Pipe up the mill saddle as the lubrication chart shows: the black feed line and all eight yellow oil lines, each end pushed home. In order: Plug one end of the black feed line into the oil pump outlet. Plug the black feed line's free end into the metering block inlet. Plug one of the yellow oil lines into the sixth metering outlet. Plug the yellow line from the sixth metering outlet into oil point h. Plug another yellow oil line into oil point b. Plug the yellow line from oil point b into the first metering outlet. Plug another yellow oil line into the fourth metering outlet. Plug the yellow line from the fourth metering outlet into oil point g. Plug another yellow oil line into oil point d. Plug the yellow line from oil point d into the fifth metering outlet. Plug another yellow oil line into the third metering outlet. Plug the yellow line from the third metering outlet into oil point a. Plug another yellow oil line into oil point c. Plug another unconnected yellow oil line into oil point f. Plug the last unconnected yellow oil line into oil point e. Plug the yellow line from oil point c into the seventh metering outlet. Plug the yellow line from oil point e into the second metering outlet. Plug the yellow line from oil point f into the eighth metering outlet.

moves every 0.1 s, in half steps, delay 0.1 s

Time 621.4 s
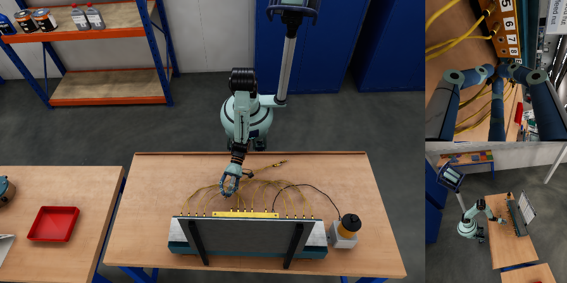C551 R483810413467538414432427493009t500488646i509505645m488510647e508701490

R490514474504478522500
R493516469503480520500
R495516463502488512500
R496512461501496504500
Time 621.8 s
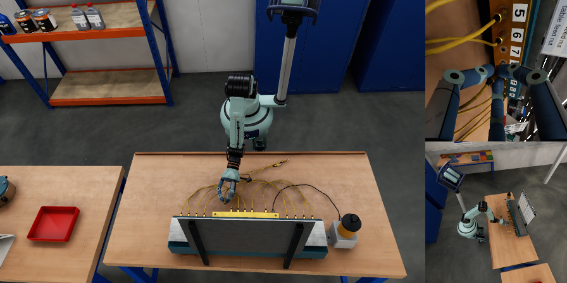C551 R481813406474536410446418482009t500488646i509505645m488510647e504706486

R498510467
R500508477
R500506487
Rm504497499
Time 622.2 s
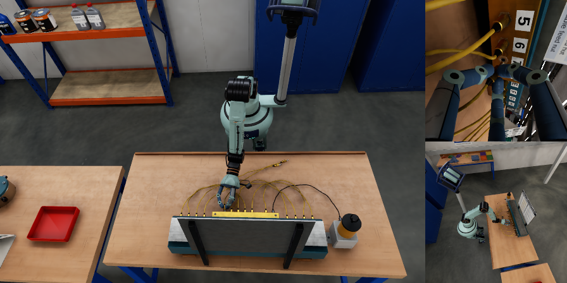C551 R481815400475537410447417481009t500488646i509505645m488510647e503710483

hold
hold
hold
hold
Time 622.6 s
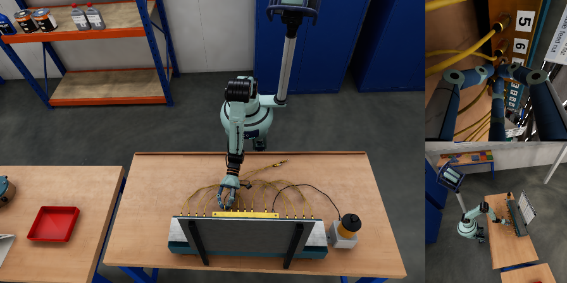C551 R481815400475537410447417481009t500488646i509505645m489510647e503710483

R504494494509510501500t500502499i500501500m502496498
R509488490517516500500i501501500
R507492491515512499500i501501501m501497499
R498498494m502497498
